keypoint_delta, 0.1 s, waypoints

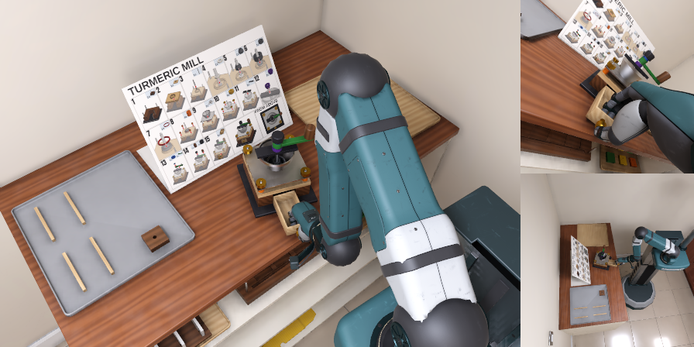R 84 988 607, -7 97 22, -30 -23 93, 20, tips 15 30 124, 23 64 125, 7 65 125. Base. Camera 1029, -1 78 62, 100 1 0

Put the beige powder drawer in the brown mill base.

R501500501495497513504503487t501515496i499491498m499493498 B499500500
